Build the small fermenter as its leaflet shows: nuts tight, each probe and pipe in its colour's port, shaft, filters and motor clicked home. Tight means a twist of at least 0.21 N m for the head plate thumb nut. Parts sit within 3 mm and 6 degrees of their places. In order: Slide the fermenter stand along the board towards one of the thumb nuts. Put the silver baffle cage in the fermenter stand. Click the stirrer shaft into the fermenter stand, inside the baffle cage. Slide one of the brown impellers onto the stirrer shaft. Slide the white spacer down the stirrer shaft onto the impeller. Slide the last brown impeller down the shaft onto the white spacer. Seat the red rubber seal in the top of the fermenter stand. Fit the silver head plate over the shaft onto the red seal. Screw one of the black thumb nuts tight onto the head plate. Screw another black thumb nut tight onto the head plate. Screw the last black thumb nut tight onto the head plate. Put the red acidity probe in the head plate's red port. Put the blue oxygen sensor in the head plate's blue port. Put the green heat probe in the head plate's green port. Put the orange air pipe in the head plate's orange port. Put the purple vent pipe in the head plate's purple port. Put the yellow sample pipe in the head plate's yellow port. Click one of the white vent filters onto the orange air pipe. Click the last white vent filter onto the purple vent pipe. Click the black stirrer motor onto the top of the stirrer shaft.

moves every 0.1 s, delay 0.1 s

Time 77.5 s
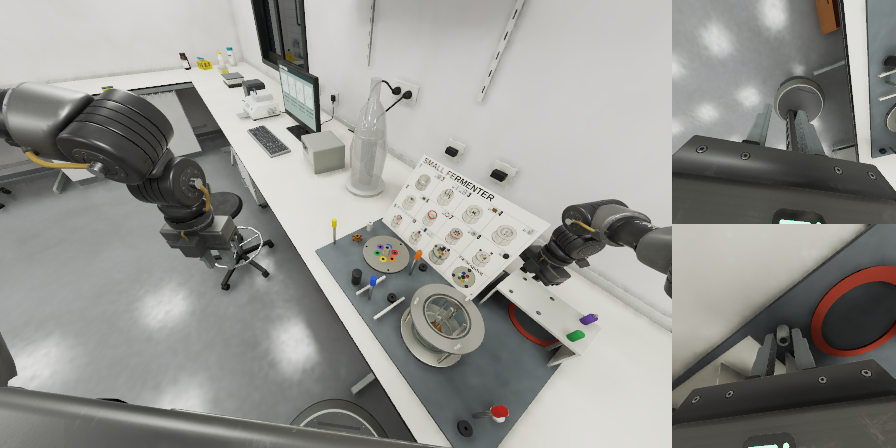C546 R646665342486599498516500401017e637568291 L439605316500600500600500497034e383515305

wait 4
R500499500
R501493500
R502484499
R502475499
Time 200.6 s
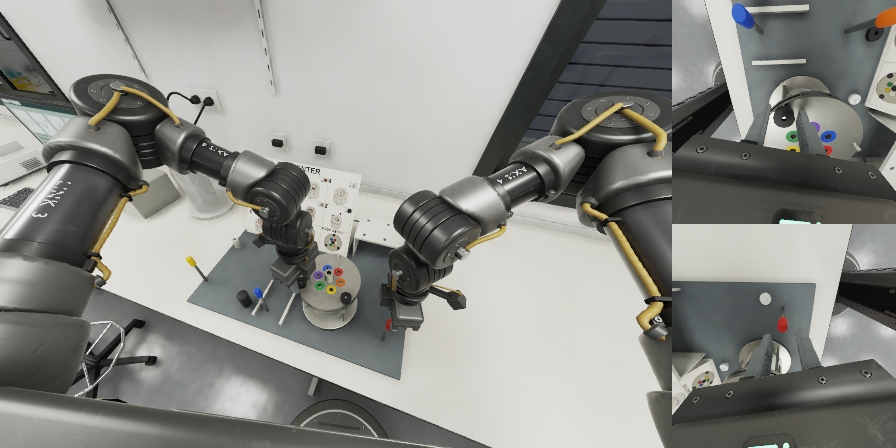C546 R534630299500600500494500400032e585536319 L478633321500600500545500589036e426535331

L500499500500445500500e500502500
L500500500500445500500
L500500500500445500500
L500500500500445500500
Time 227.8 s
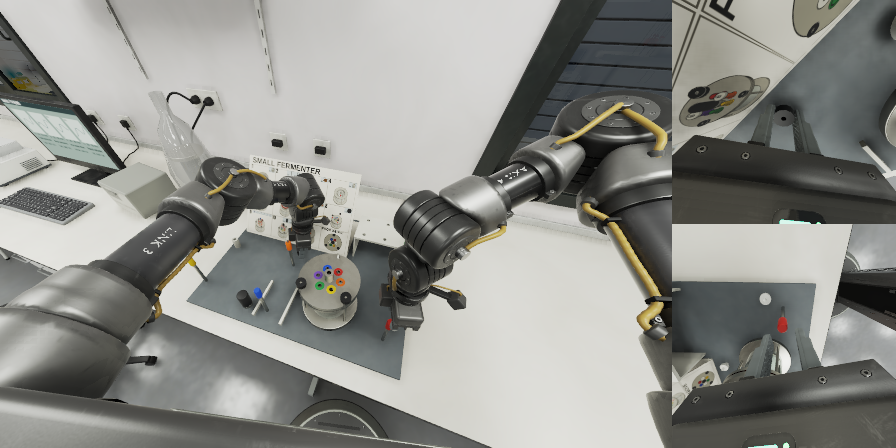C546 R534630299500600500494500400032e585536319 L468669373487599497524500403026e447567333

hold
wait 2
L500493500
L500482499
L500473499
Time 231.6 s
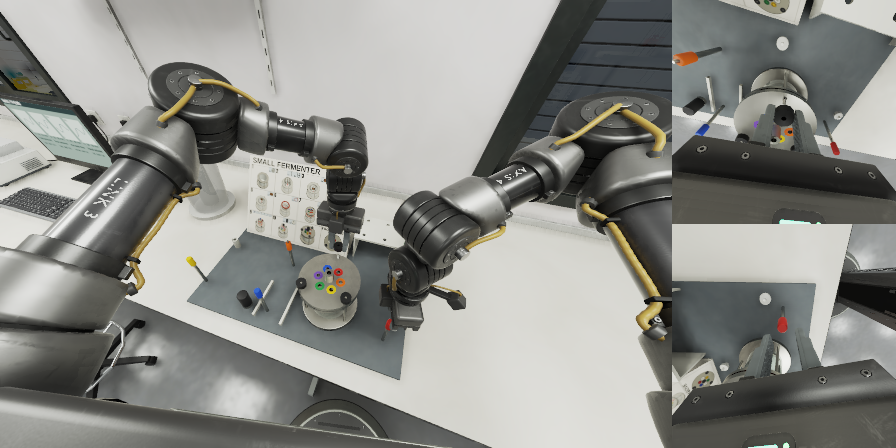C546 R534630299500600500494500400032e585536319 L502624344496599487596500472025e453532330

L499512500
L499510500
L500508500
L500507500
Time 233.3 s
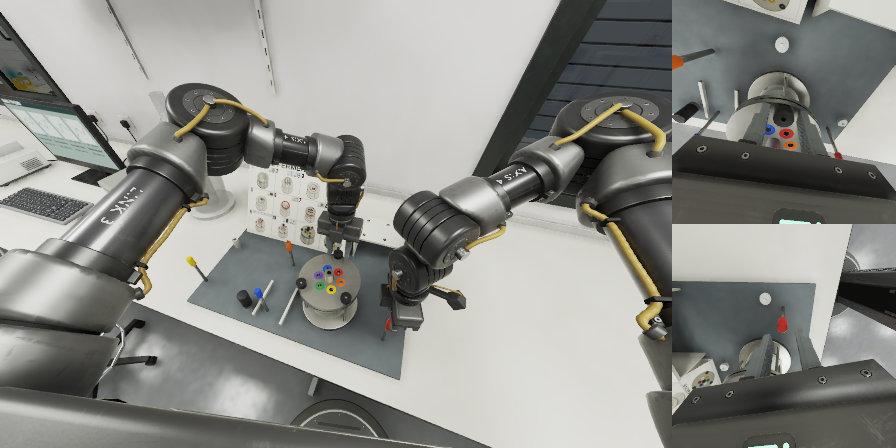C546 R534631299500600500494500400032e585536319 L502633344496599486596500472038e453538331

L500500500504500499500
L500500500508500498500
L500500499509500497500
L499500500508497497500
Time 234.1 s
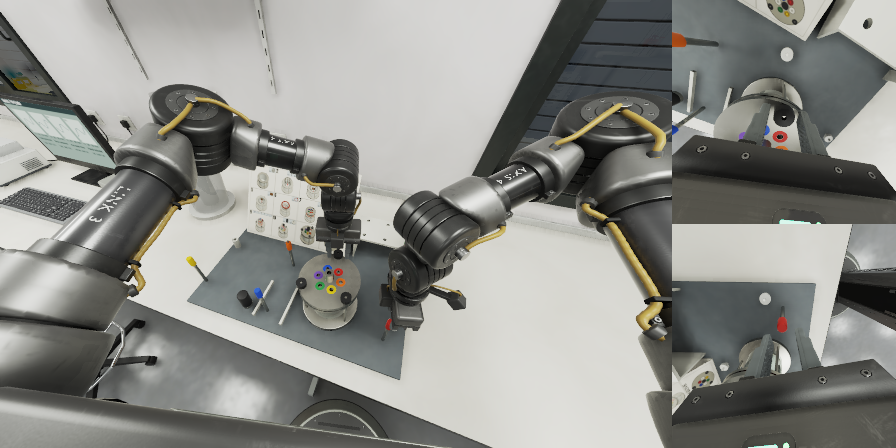C546 R534630299500600500494500400032e585536319 L502633344500600500600500502038e448539332

L500500500500449500500e499499500
L500500499500448500500e499500500
L500499499500447500500e502497499
L500499500500448500500
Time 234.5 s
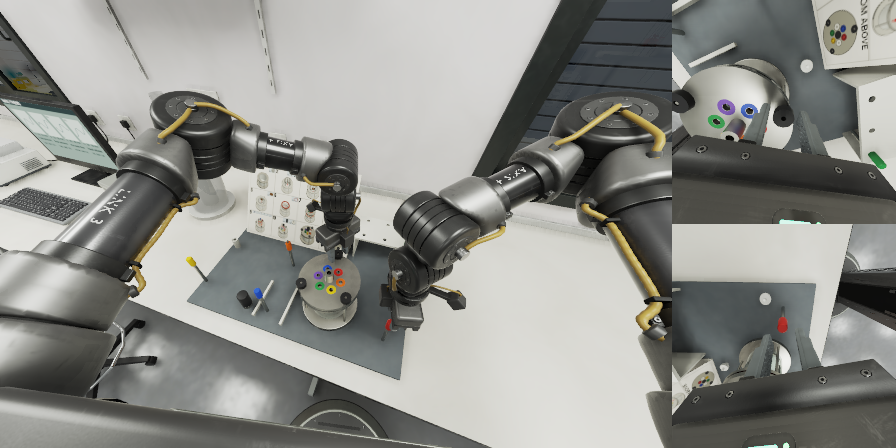C546 R534630299500600500494500400032e585536319 L502633344500600500571500570038e447541332

L500499500500448500500e500499500
L500500500500448500500e500500500
L500500500500448500500e502496499
L500500500500448500500
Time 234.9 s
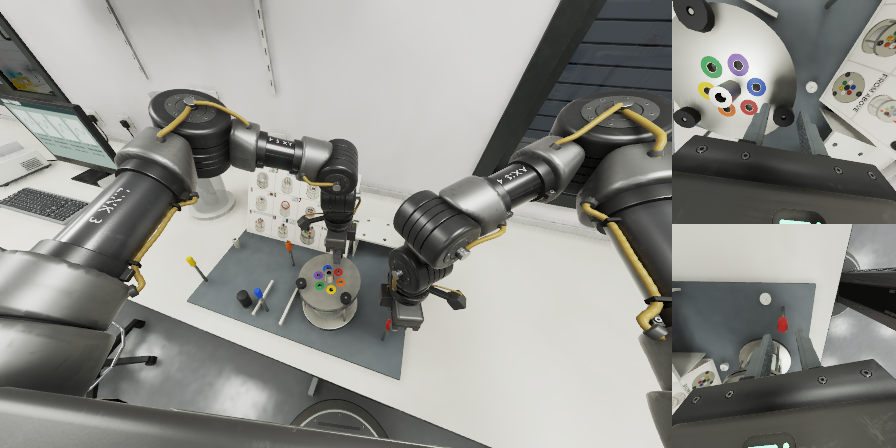C546 R534630299500600500494500400032e585536319 L502633344500600500511500599038e447540332

L500499500500448500500e501501500
L499501500500452500500e500498500
L500500500500470500500
L500500500500489500500
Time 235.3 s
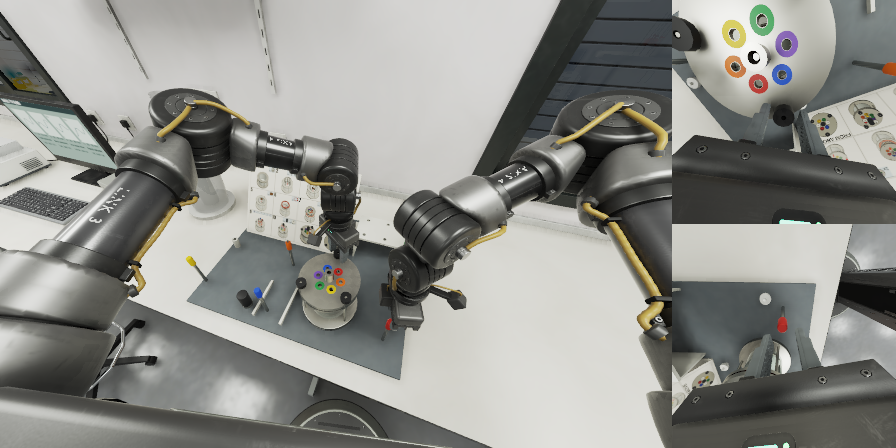C546 R534630299500600500494500400032e585536319 L502633344500600500433500574038e447540332

hold
L500500500500500500462
hold
hold
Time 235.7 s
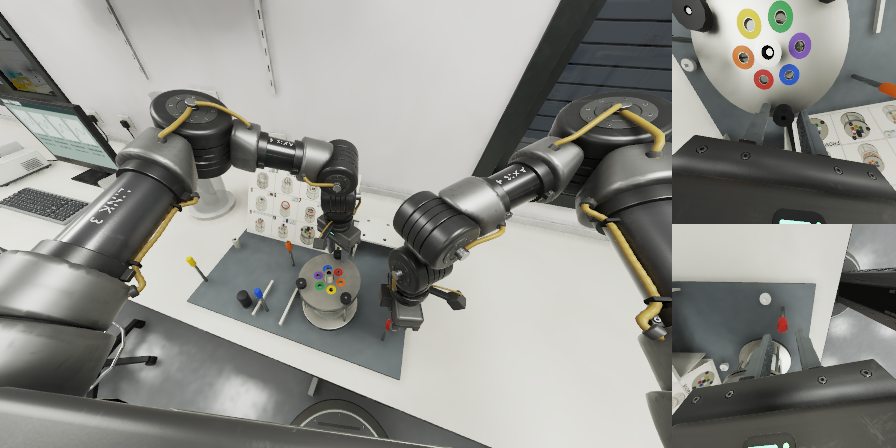C546 R534631299500600500494500400032e585536319 L502633344500600500426500567038e447540332

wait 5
L499500500
hold
hold
L499500500500523500500e503492498
L499500500500546500500
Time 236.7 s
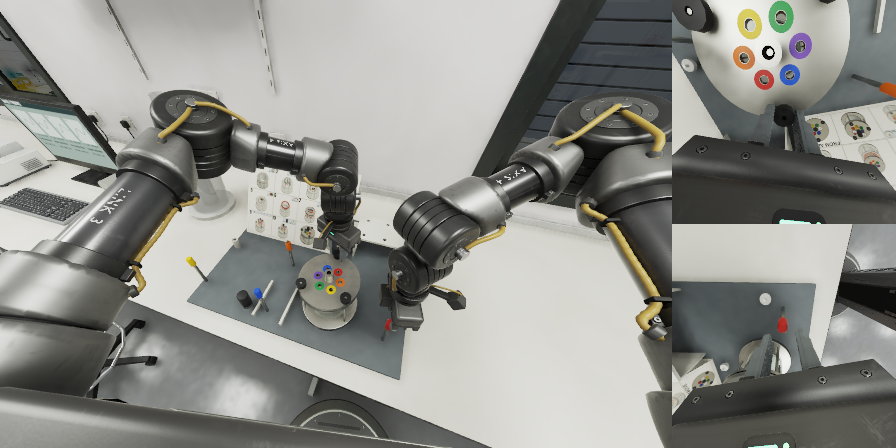C546 R534631299500600500494500400032e585536319 L502633344500600500426500567027e447540332

L499500500500554500500
L499500500500555500500
L499500500500555500500e507485496
L499500500500556500500
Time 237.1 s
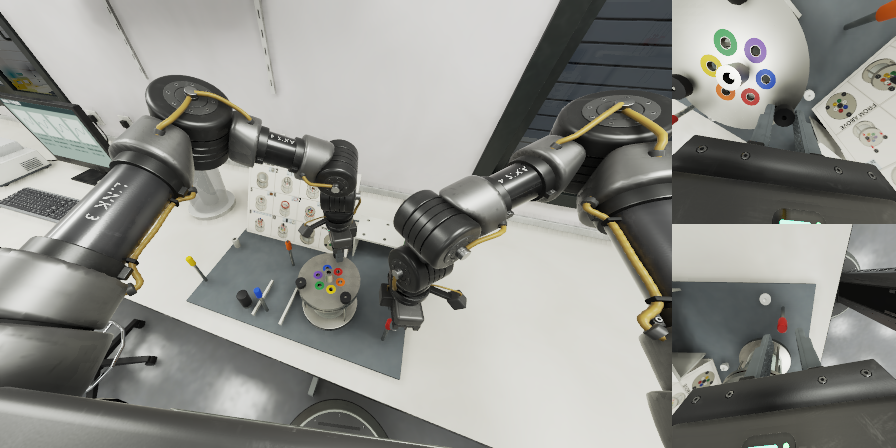C546 R534630299500600500494500400032e585536319 L502633344500600500489500599027e449535331

L499500500500556500500
L499500500500556500500
L499500501500555500500e508487495
L499500501500554500500
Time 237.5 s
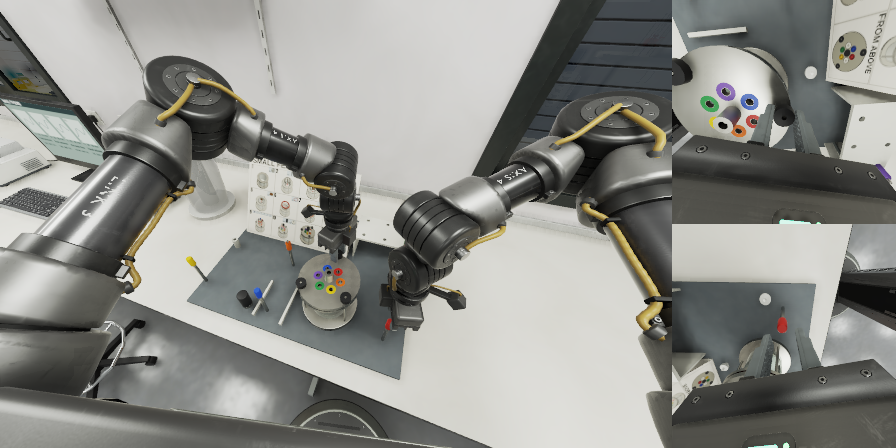C546 R534630299500600500494500400032e585536319 L502633344500600500566500575027e451530330

L499501501500555500500e505496498
L500501501501555500500
L500501501501556500500e501500500
L500501501500555500500e499503501
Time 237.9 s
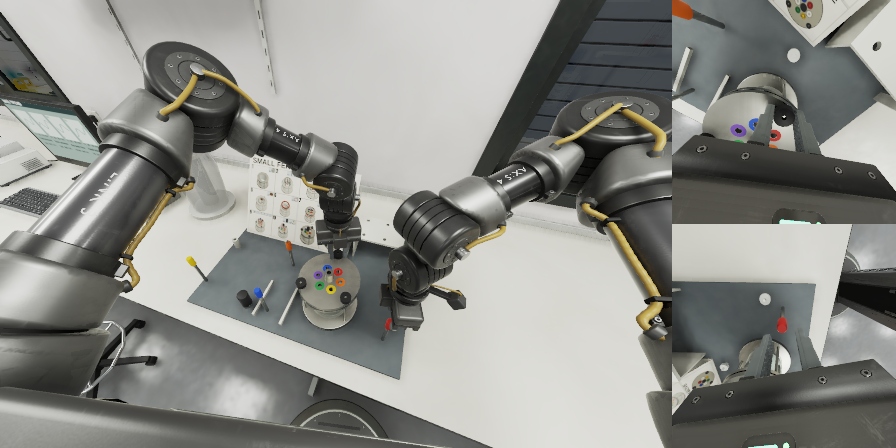C546 R534630299500600500494500400032e585536319 L502633344500600500600500504027e454527329

L500501501500555500500e501501500
L500501501501555500500e500500500
L501501501500556500500e501500500
L501501501500555500500e499503501
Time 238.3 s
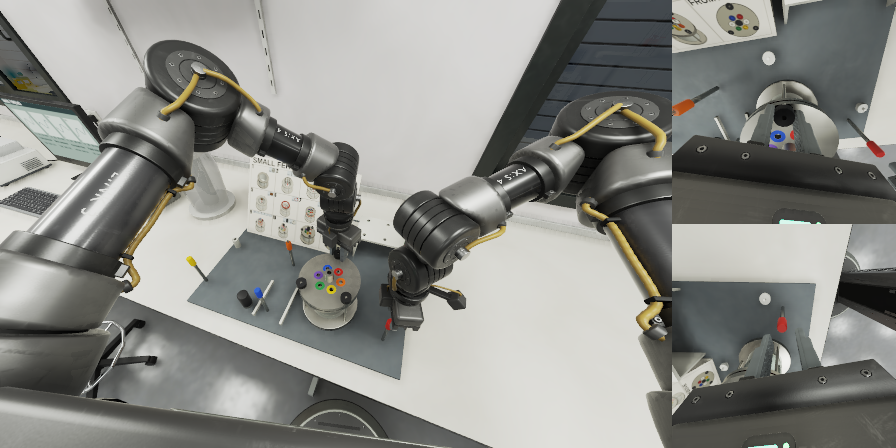C546 R534630299500600500494500400032e585536319 L502633344500600500578500438027e454527329

L501501501500555500500
L501501501500555500500e500501500
R501500500 L501501501500555500500
L501501501500556500500e501500500
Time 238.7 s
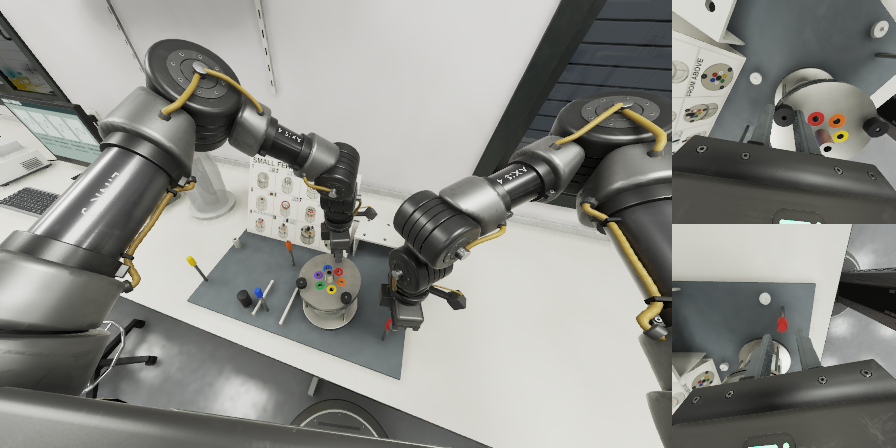C546 R534630299500600500494500400032e585536319 L502633344500600500499500400027e454527329

L501501500500555499500e499501501
L501501500500555500500e498502501
L500501500500555500500
L500501500500551500514
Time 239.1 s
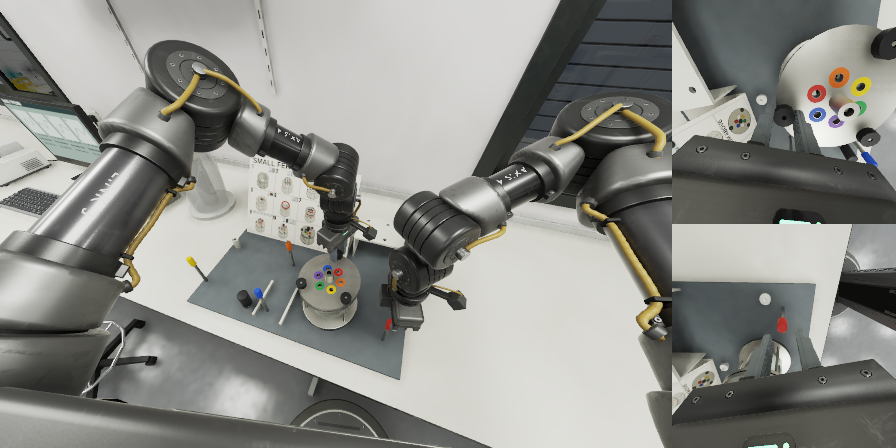C546 R534631299500600500494500400032e585536319 L502633344500600500426500433027e454527328

L500501500500533500509
hold
hold
L500499500500496500500
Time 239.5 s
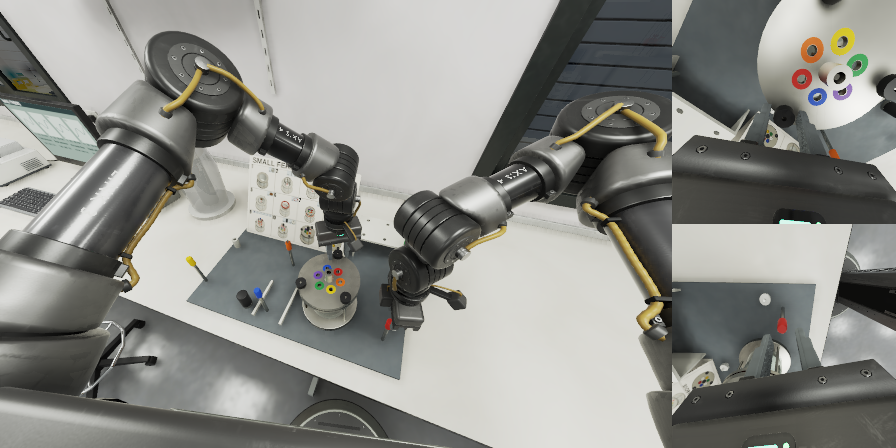C546 R534630299500600500494500400032e585536319 L502633344500600500403500476036e455525327

L500499500500477500500
L500500499500457500500
R500500500 L500500500500447500500
L500500500500445500500
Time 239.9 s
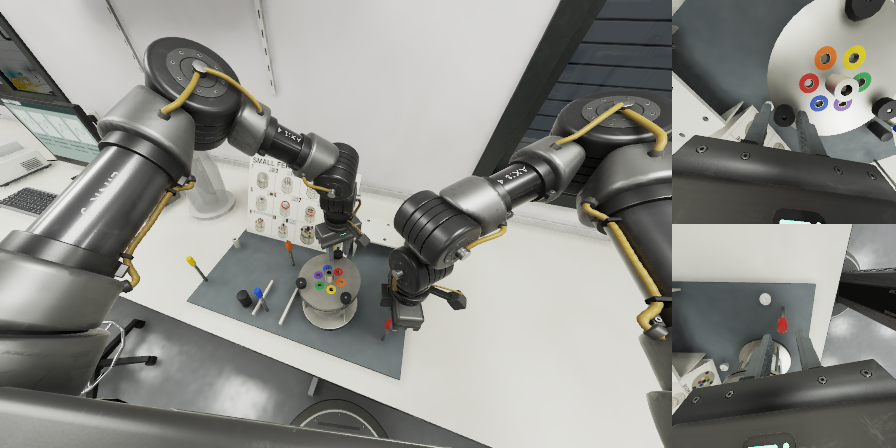C546 R534630299500600500494500400032e585536319 L502633344500600500416500446036e454527328

L500500500500445500500
L500501499500445500500
L500500500501445500500
L500500500500445500500
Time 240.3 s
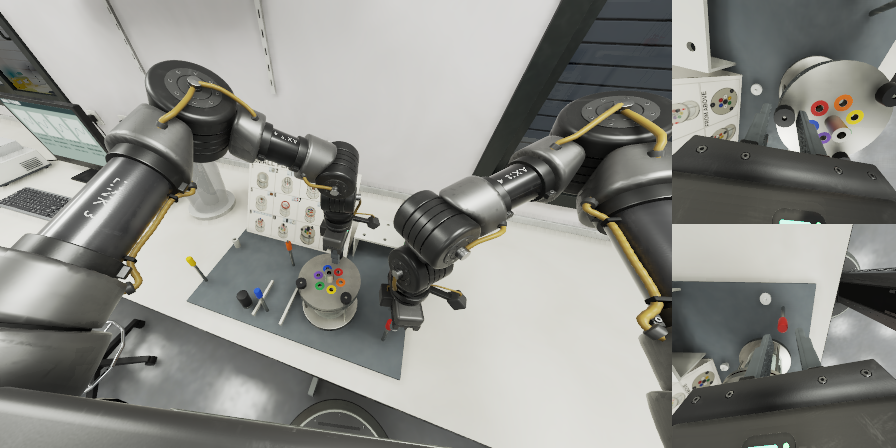C546 R534630299500600500494500400032e585536319 L502633344500600500481500402036e451532330

L500500500500445500500e495511503
L500500499500446500500
L500500499500445500500
L500500500500445500500
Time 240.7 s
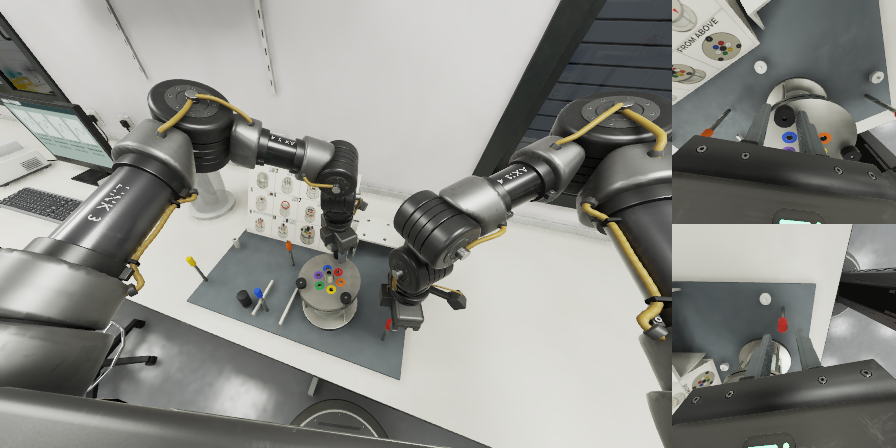C546 R534630299500600500494500400032e585536319 L502633344500600500558500419036e448538332

L500500500500445500500e499505501
L500500500500446500500e501499500
L501500500500446500500e503496499
L500500500500445500500e503498499
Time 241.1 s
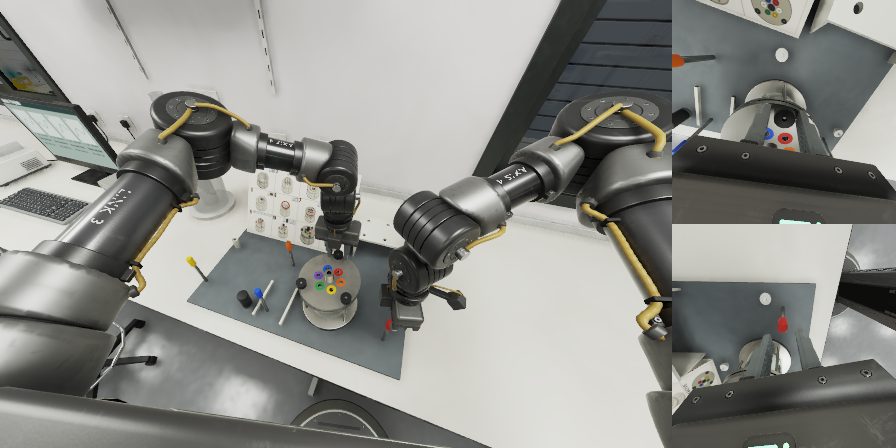C546 R534631299500600500494500400032e585536319 L502634344500600500599500487036e447541332

L500500500500444501500
L500499500500446500500e500500500
L500500500500445500500
L500500500500446500500e499498500
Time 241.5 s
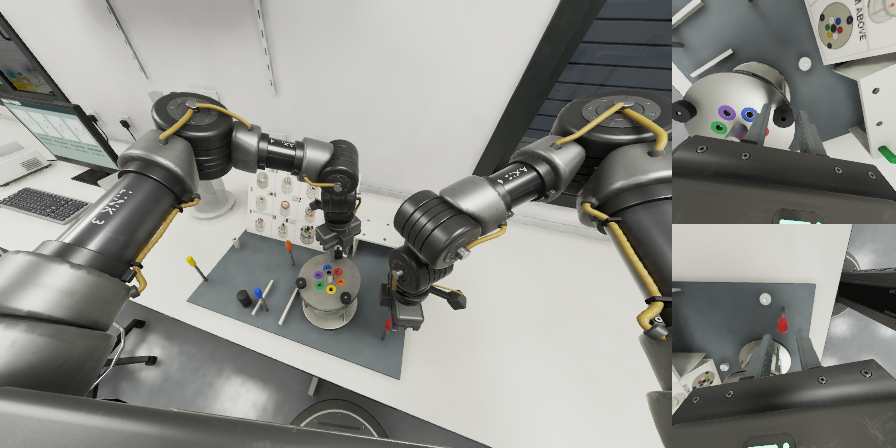C546 R534630299500600500494500400032e585536319 L502633344500600500578500563036e447540332

L500501499500445500500e500500500
L500500499500446500500e502496499
L500500500500445500500
L500499500500445500500e499499500
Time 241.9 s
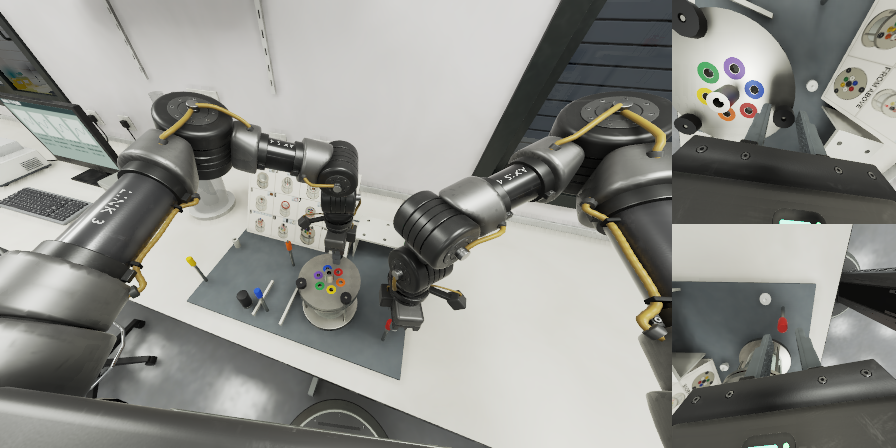C546 R534631299500600500494500400032e585536319 L502634344500600500518500598036e447540332

L499500500500445500500e500499500
L500499500500446500500
L500500500500444500500e498505501
L500500500500449500500e499499500
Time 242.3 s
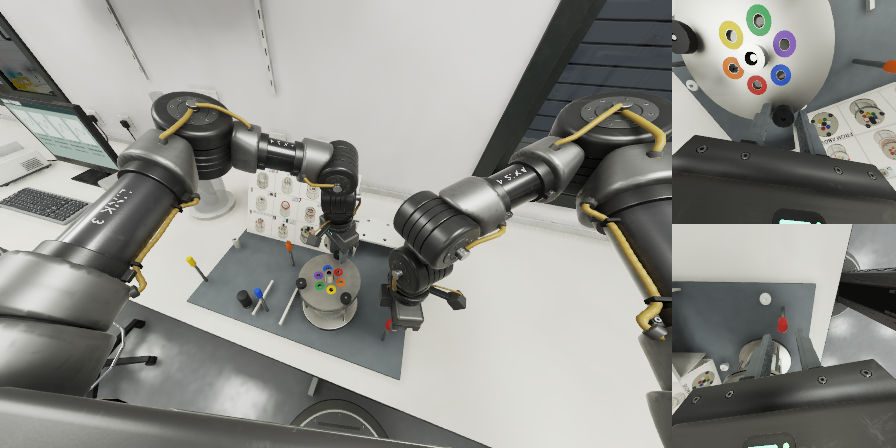C546 R534631299500600500494500400032e585536319 L502633344500600500433500574036e447541333

L500500500500468500500
hold
hold
L500500500500500500464
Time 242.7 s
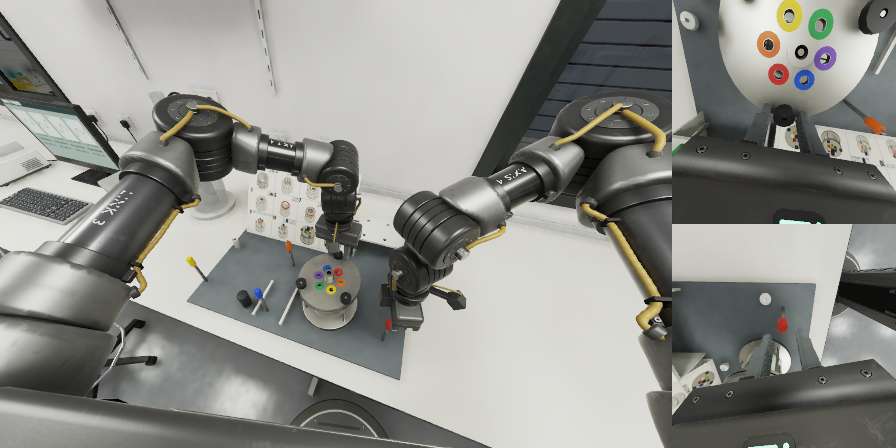C546 R534631299500600500494500400032e585536319 L502634345500600500406500534036e447542333

hold
hold
hold
hold
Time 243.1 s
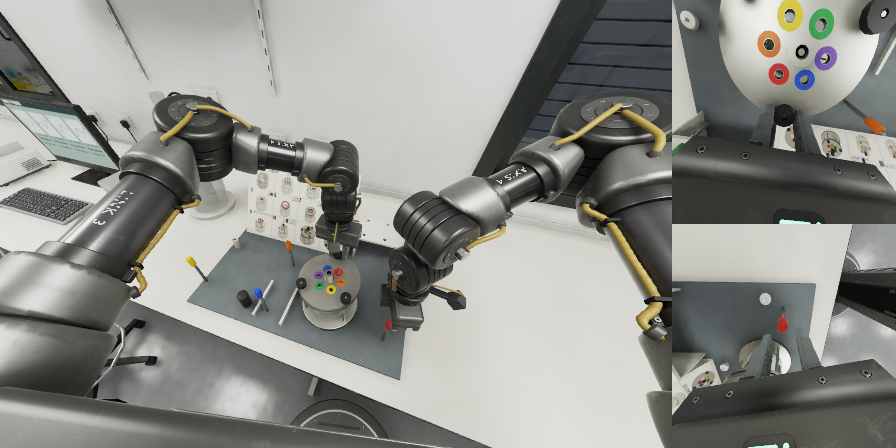C546 R534631299500600500494500400032e585536319 L502634345500600500406500534027e447542333

hold
L500500499500523500500
L500500499500545500500e503489498
L499500499500553500500
L499500499500555500500
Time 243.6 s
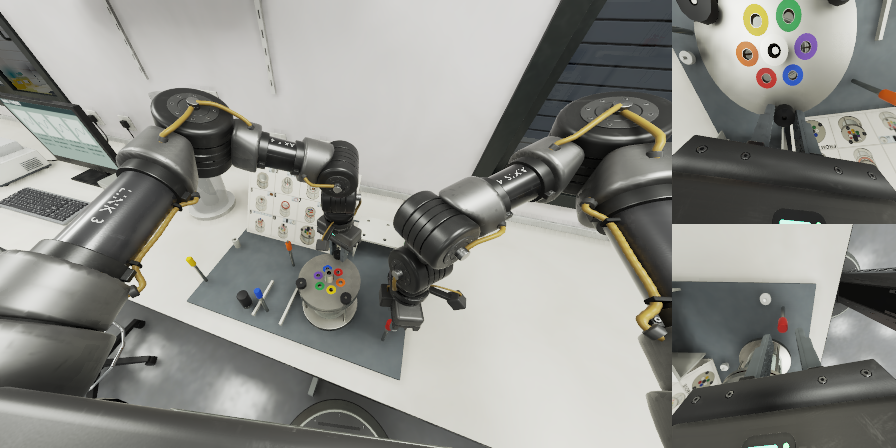C546 R534631299500600500494500400032e585536319 L502634344500600500428500569027e448540332

L499499499500555500500e504487497
L499499499500555500500
L499499500500554500500e507487496
L498499500500555500500
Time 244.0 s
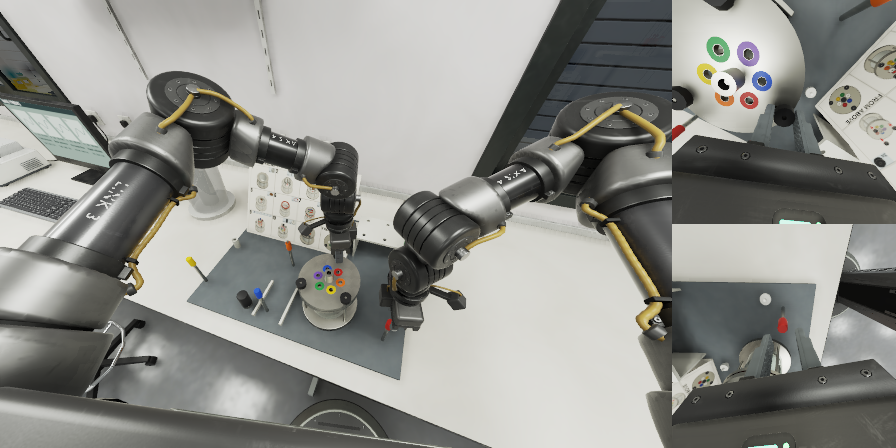C546 R534631299500600500494500400032e585536319 L502634344500600500501500600027e449535331

L498499501500555500500
L498499501500555501500e510484494
L498499501500554501500
L498499502500554500500e505493497
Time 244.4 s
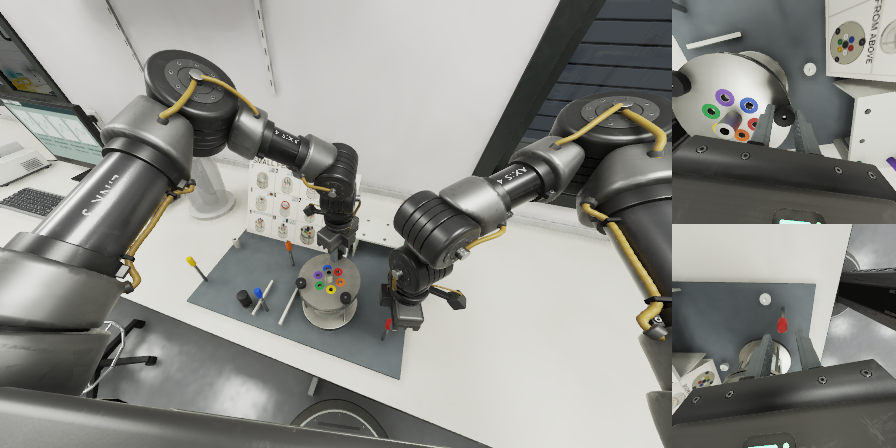C546 R534630299500600500494500400032e585536319 L502634344500600500573500568027e452529329

L498499502501555500500e501498499
L498499502501555500500e500500500
L499499502501555500500e501500500
L499499502501555500500e500500500
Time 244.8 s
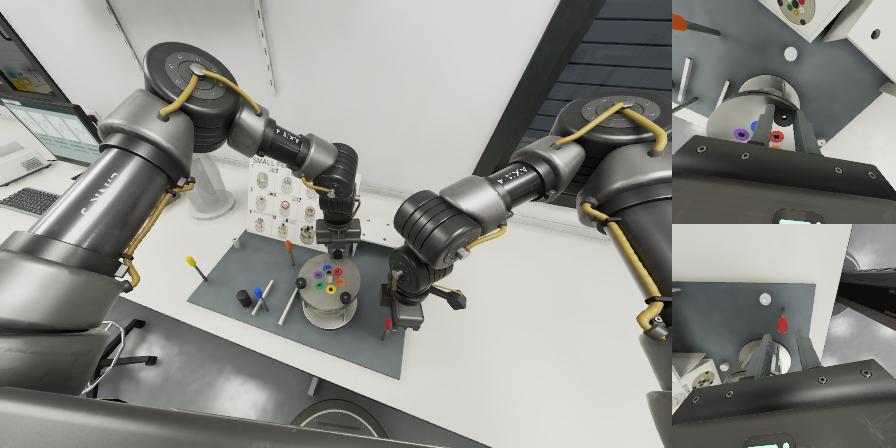C546 R534630299500600500494500400032e585536319 L502633344500600499600500494027e453527329

L499499502501554500500
L500499502501555500500e500499500
L500499502501555500500e498502501
L500499501500555500500
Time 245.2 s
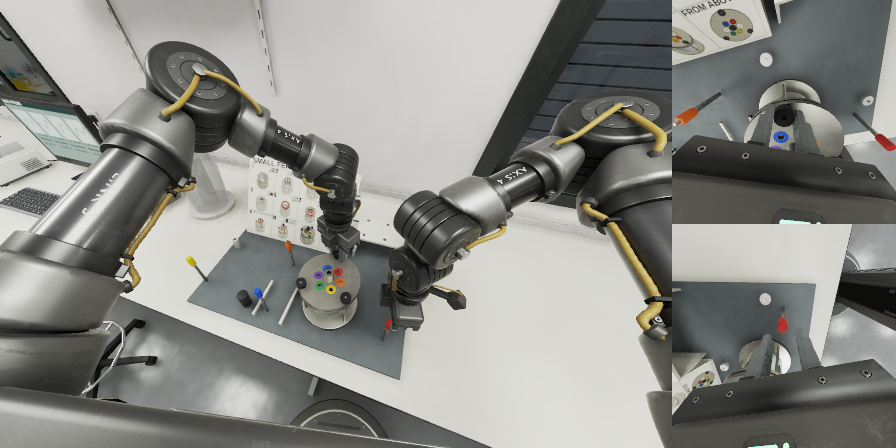C546 R534630299500600500494500400032e585536319 L502634344500600500564500423027e454527329

L501499501500555499500e500500500
L501499501500555499500e499499500
L502499501500555499500e498502501
L502499501500555500500
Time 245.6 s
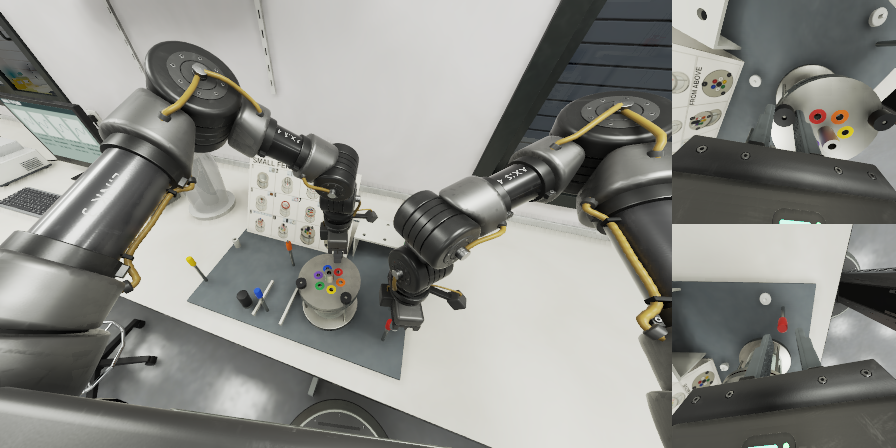C546 R534630299500600500494500400032e585536319 L502634344500600500489500401027e454527328

L502499500500555499500e499500500
L502499500500555499500
L502499500500556500500
L501499500500552500514
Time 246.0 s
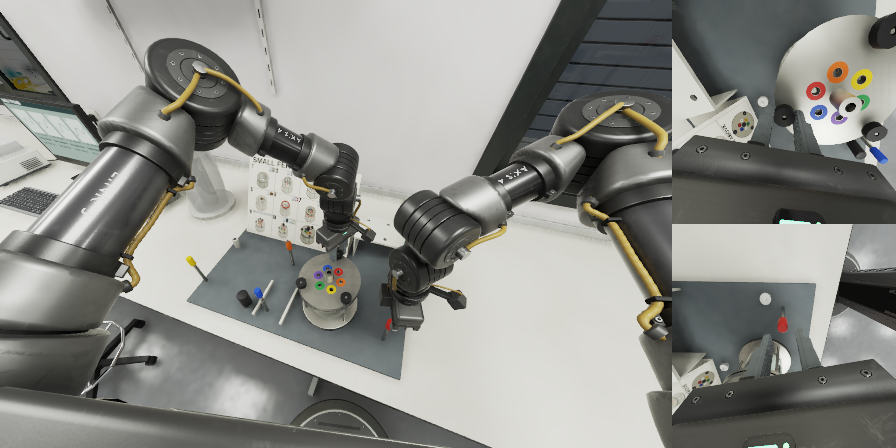C546 R534630299500600500494500400032e586536319 L502633344500600500421500439027e455526328

L501499499500533500509
L500499499
hold
hold
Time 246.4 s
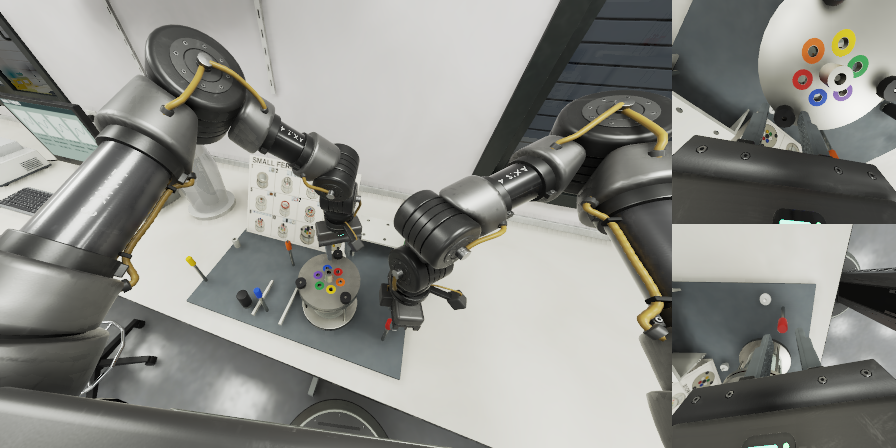C546 R534630299500600500494500400032e585536319 L502633344500600500403500475036e457523327

hold
L500500500500496500500
L501500500500478500500
L501500500500457500500
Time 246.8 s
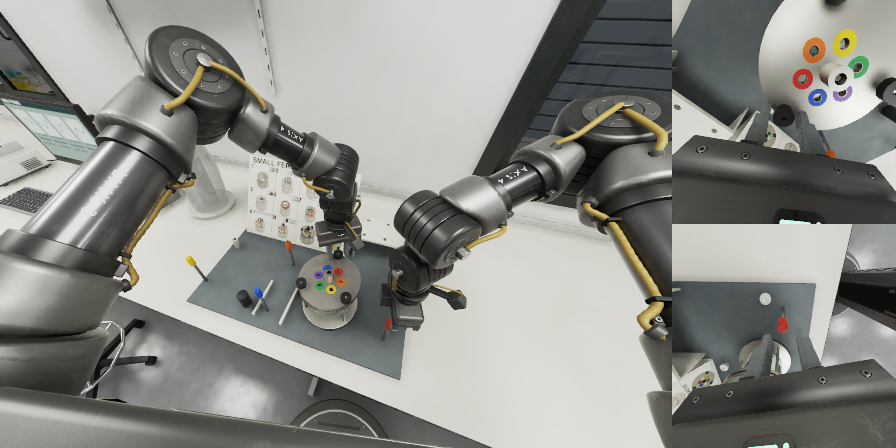C546 R534630299500600500494500400032e586536319 L502633344500600500404500472036e457523327

L499500500500447500500
L499500500500445500500
L500500500500445500500
L500499500500445500500
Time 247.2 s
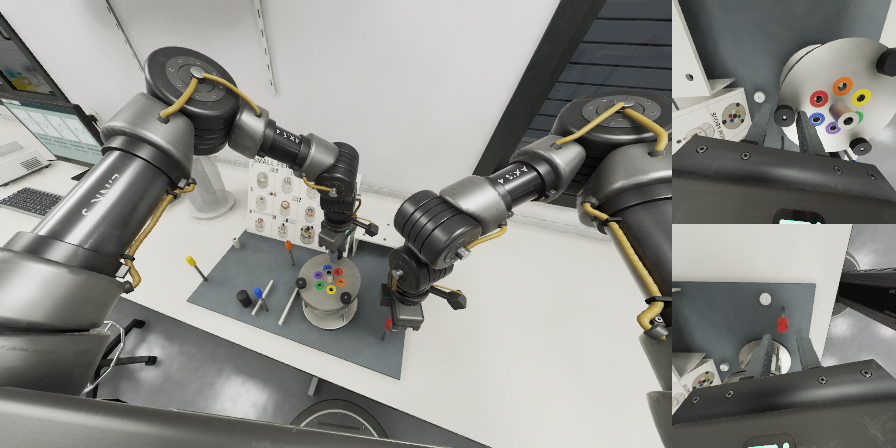C546 R534630299500600500494500400032e586536319 L502633344500600500453500412036e453528329

L500500499500445500500
L500500500501445500500
L500500500500445500500
L500500500500445500500
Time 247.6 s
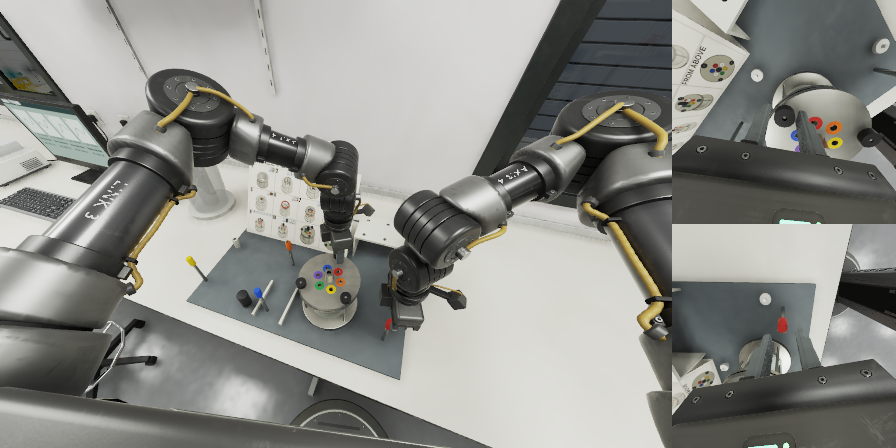C546 R534630299500600500494500400032e585536319 L502633345500600500532500405036e450534331

L500500500500446500500
L499501499500445500500e497509502
L499500499500446500500
L500500499500445500500e499504501
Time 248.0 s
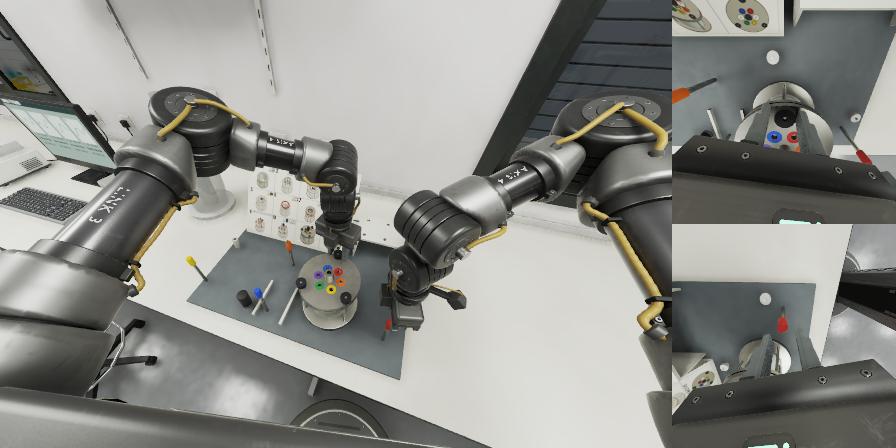C546 R534630299500600500494500400032e585536319 L502633344500600500591500459036e447539332

L500500499500445501500e502501500
L501500500500445500500e503496499
L501500500500445500500
L500499500500446500500e500500500
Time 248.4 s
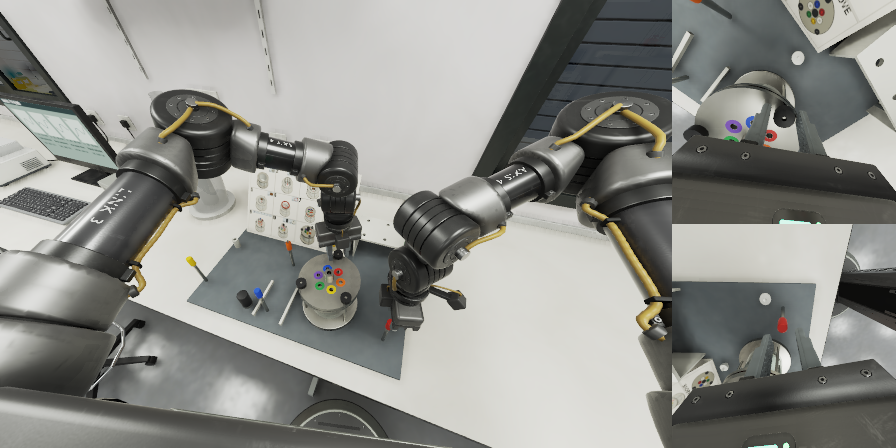C546 R534630299500600500494500400032e585536319 L502633344500600500593500538036e447540332

L499500500500445500500e499499500
L500499500500445500500e500501500
L500500500500445500500e500500500
L500500500500445500500e500500500
